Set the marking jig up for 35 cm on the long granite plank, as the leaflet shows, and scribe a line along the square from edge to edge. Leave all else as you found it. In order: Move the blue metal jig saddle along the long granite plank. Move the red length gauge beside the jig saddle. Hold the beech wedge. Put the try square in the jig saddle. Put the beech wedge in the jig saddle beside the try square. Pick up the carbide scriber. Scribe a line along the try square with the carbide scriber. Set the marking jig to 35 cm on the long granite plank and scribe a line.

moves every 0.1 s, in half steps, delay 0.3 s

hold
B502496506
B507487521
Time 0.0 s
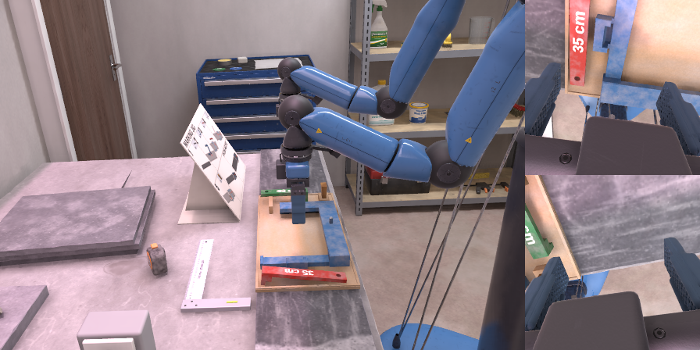C524 R518629599500600500503500600094e589591569 L515627477500600500503500600094e588592457

L499500502 B512478536
B514474542
B512478535
B506488518
hold
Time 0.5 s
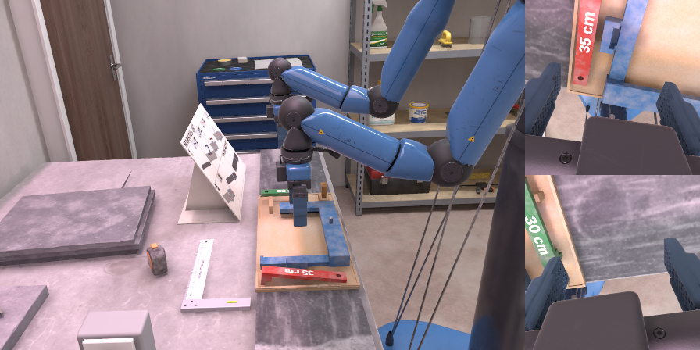C524 R508628595500600500495500600094e582591571 L514627474500600500495500600094e588592459

hold
hold
hold
hold
hold
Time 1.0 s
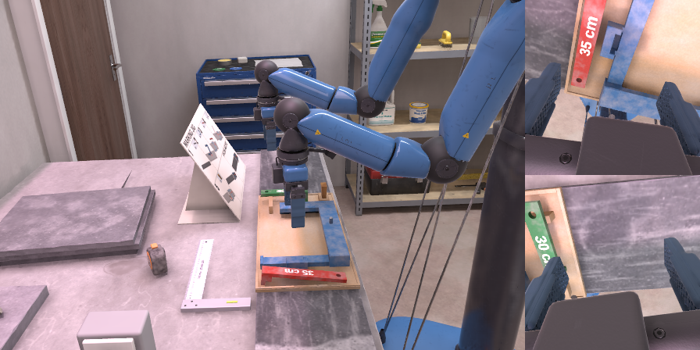C524 R501628594500600500491500600094e575591574 L513627473500600500491500600094e588592462

hold
hold
hold
R507498485500506500472 L508502481501496503460
R511504476500514500500 L507506467500492504460
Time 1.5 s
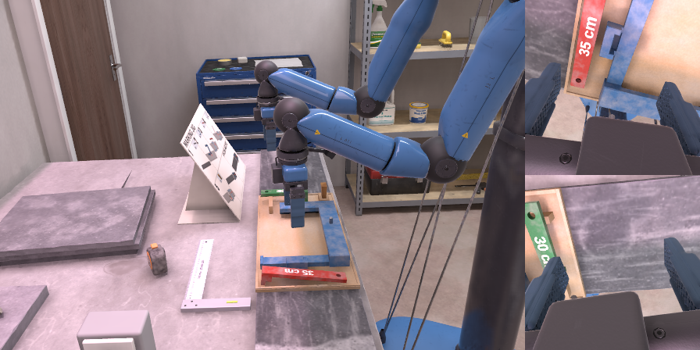C524 R500629595500600500491500600094e575591574 L512627474500600500491500600094e588592462

R516508465500522500500 L510512452500488504460
R522508452500528500500 L514514435498486503500
R527510444500532500500 L521518420499484502500
R530512439500534500500 L522518412498480503465
R530510436500536500500 L524518408498480503500
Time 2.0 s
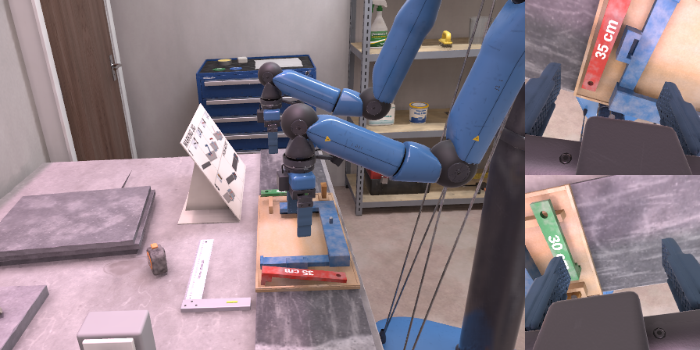C524 R503630588500600500504500600083e578592571 L515629465497600500484500599090e592593460

R529506437500536500500 L522518412500480504500
R527508439498536499500 L520518410498480506500
R527512439498536499500 L520516410497480505500
R529512440499536502500 L523516410497480505500
R530512439499536502500 L524518411497480505500
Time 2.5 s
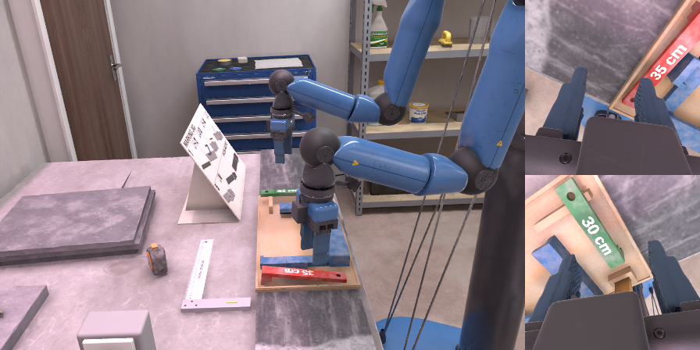C524 R511632570500600501537499593066e587595566 L520634440494600499466499594048e599595455

R531512437498536499500 L523516420498482503500
R530510439498536499500 L517514433498484503500
R527512439500536500500 L511510450498488503500
R525514440500536500500 L507506467499492502500
R526514441498536499500 L504502483
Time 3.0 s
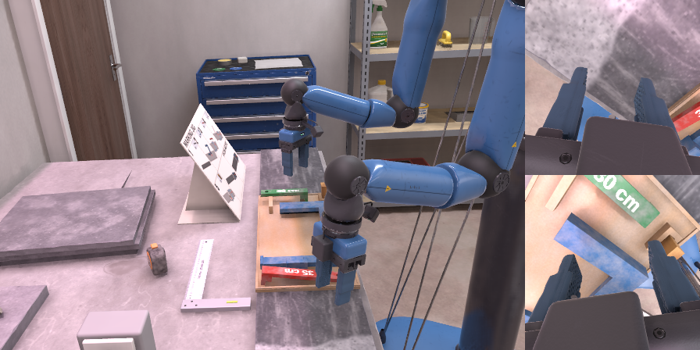C524 R520636553500600500567500574066e595596563 L526639416490599496449498586048e604596452

R529512440498536499500
R529510437499536502500
R528510435499536502500
R530512436498536499500
R530512439498536499500
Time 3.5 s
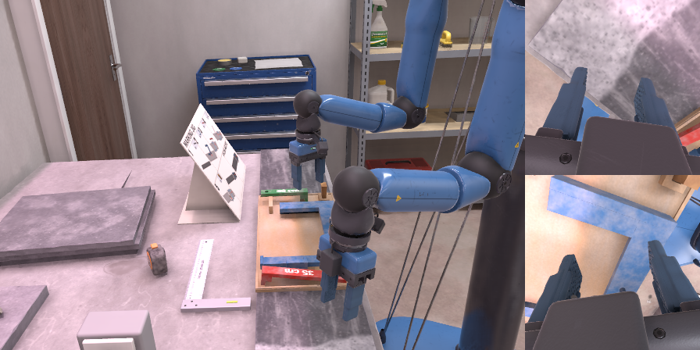C524 R527639536500600501588499547066e600597562 L528640410489599495445498583048e604596450

R527510439500536500500
R526510438500534500500
R524520441497528501500
R524532449497522501500
R517534466498514499500
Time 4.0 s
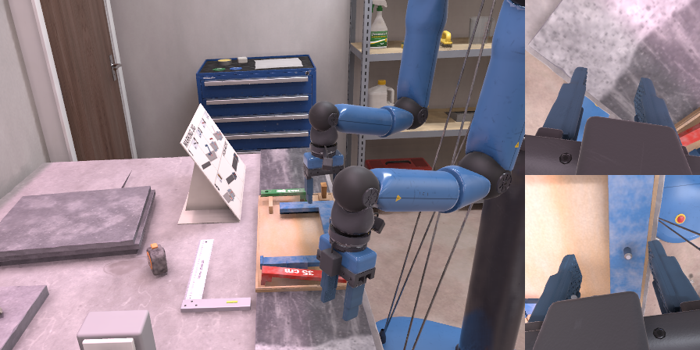C524 R535643518500600501599500514066e601597561 L528640410489599495445498583048e604596450

R510528480
R505516492
R501506498
R500502500500500500500
hold
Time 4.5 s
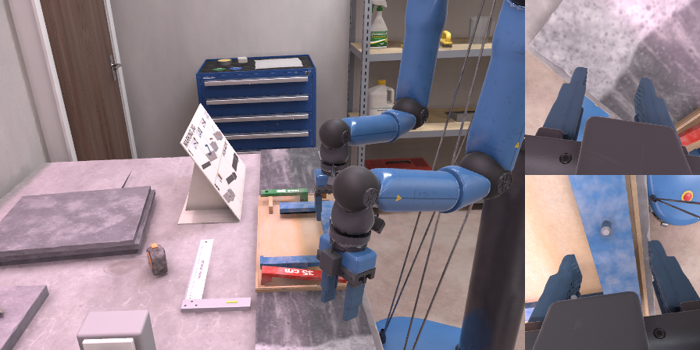C524 R540650508500600500600500500066e600597559 L528640410489599495445498583048e604596450

R500500500
R499512502
R499526502
R497532501
R500532500
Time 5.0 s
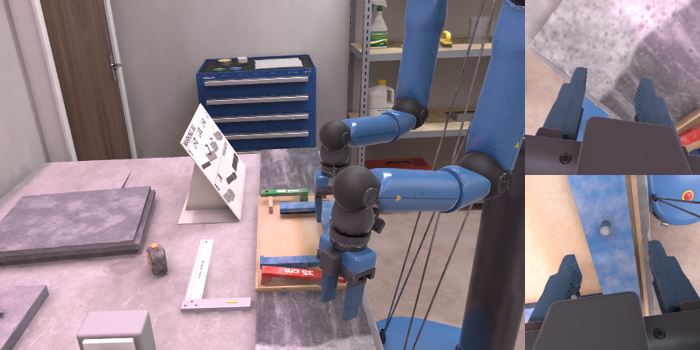C524 R540651507500600500600500500066e600597559 L528640410489599495445498583048e604596450

R500526500
R500518500
R500508500
R500502500
hold
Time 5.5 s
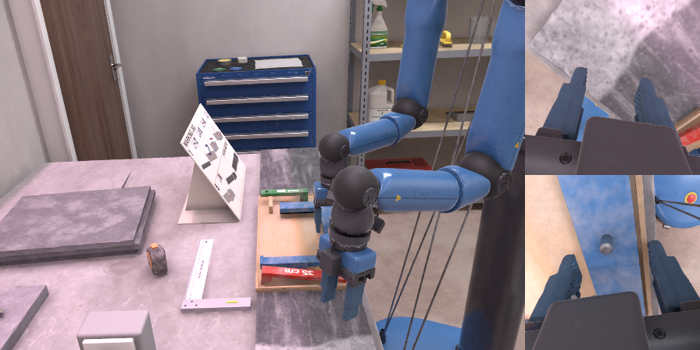C524 R539660508500600500600500500066e600597559 L528640410489599495445498583048e604596450

R502500501500500500460
R500500500500500500460
R500500500500500500460
R500500500500500500460
R500500500500500500460
R500500500500500500490
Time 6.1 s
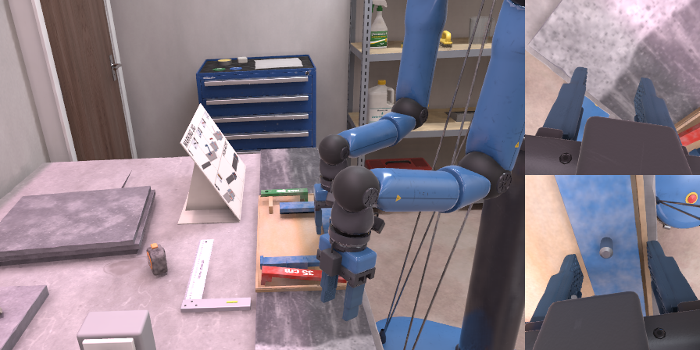C524 R539660508500600500600500500056e600597559 L528640410489599495445498583048e604596450

R500500500500500500490
R500500500500500500490
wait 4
R499482502
R501462503500498500500
R497438501500496504500
R496416502498494506500
R497420519500488504500
